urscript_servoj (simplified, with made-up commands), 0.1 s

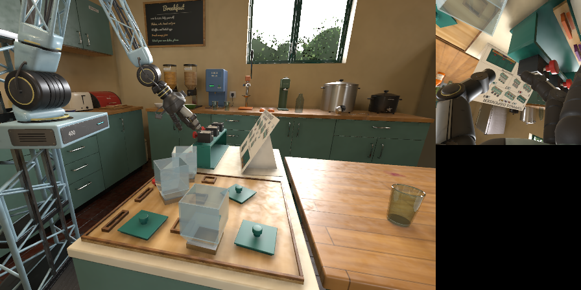R joints 10 15 21 143 9 -17 -118, 605 107 223, 62 15 -77, -41 90 -15, 46, tips 0 -36 175, 30 122 159, 0 33 178, -30 122 159. Torso joints 495. Base. Camera 651 -780 394, 7 96 -28, 100 -7 1
servoj([0.1715, 0.2663, 0.3747, 2.5026, 0.1629, -0.2994, -2.0647])
rq_move(179)
set_thumb([0.000, -0.036, 0.175])
set_index([0.030, 0.122, 0.159])
set_middle([0.000, 0.033, 0.178])
set_ring([-0.030, 0.122, 0.159])
set_torso([0.495])
set_base([0.000, 0.000, 0.0000])

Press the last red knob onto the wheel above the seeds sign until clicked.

servoj([0.2623, 0.2154, 0.3845, 2.4969, 0.0309, -0.0854, -2.0838])
rq_move(178)
set_thumb([0.000, -0.035, 0.176])
set_index([0.030, 0.126, 0.156])
set_middle([0.000, 0.034, 0.179])
set_ring([-0.030, 0.125, 0.157])
set_base([0.000, 0.000, -0.0001])
